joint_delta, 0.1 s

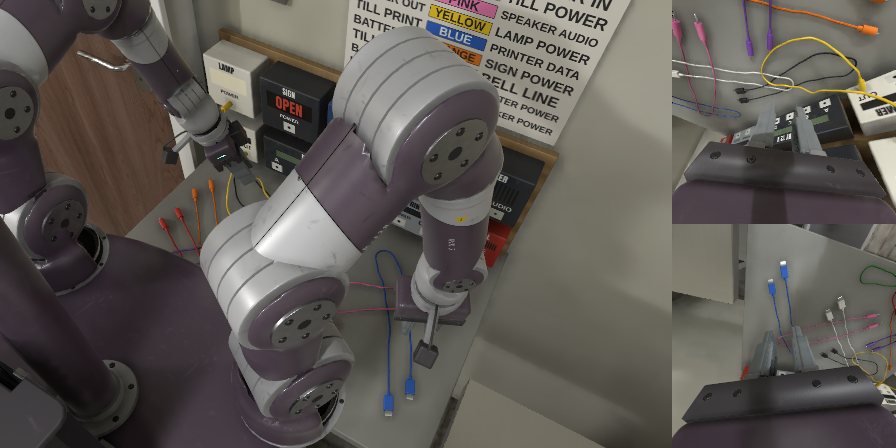R joints 31 -5 35 133 29 14 -83, 268 -282 210, 13 6 -99, -43 91 0, 24. L joints 4 3 56 97 -109 -17 63, 428 148 169, 30 -26 -92, 72 70 3, 26. Torso joints 777. Base. Camera -130 -312 896, 57 26 -78, 48 -87 6

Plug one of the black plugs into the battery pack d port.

R500500502498502500498500 L450533530448486468416502 B500500500
